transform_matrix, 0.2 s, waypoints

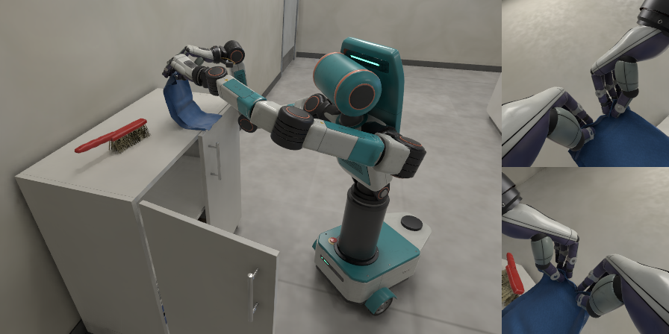R 578 -487 987, 75 -13 -65, 64 -12 76, 0, tips 15 39 122, 22 54 121, 4 51 120, -12 48 119, -28 50 106. L 617 -446 989, 41 -73 -54, -26 48 -84, 0, tips 15 -38 123, 21 -54 121, 5 -51 120, -13 -48 119, -28 -55 107. Camera 910 729 1350, -39 -75 -54, -89 46 0
right matrix: 0.175 0.636 0.752 0.578 0.984 -0.117 -0.130 -0.487 0.005 0.763 -0.647 0.987; gripper: 0.000; thumb: 0.015 0.039 0.122; index: 0.022 0.054 0.121; middle: 0.004 0.051 0.120; ring: -0.012 0.048 0.119; little: -0.028 0.050 0.106
left matrix: -0.874 -0.263 0.409 0.617 -0.486 0.477 -0.733 -0.446 -0.002 -0.839 -0.544 0.989; gripper: 0.000; thumb: 0.015 -0.038 0.123; index: 0.021 -0.054 0.121; middle: 0.005 -0.051 0.120; ring: -0.013 -0.048 0.119; little: -0.028 -0.055 0.107

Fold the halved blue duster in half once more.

right matrix: 0.175 0.634 0.753 0.578 0.984 -0.117 -0.131 -0.487 0.005 0.765 -0.644 0.969; thumb: 0.015 0.040 0.122; middle: 0.004 0.050 0.120; little: -0.028 0.051 0.106
left matrix: -0.874 -0.263 0.409 0.617 -0.486 0.476 -0.733 -0.447 -0.002 -0.840 -0.543 0.972; thumb: 0.015 -0.040 0.122; index: 0.021 -0.053 0.120; middle: 0.005 -0.050 0.120; ring: -0.013 -0.049 0.119; little: -0.028 -0.054 0.107
